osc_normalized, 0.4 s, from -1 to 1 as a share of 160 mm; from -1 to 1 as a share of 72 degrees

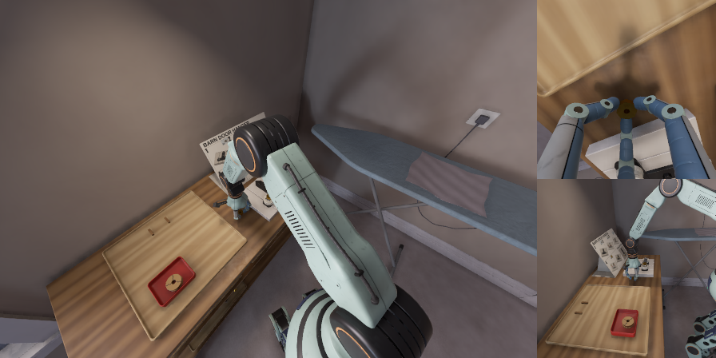R 505 115 38, 0 0 -100, 85 -53 0, 24, tips 0 -20 146, 17 10 147, -17 10 146. Base. Camera 43 177 790, 60 -27 -75, -42 -91 0

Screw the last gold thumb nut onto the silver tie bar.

[0.002, -0.001, 0.179, 0.001, -0.003, 0.140, 0.88, 0.000, 0.000, 0.000, 0.000, 0.000, 0.000, 0.000, 0.000, 0.000, 0.000, 0.000, 0.000]
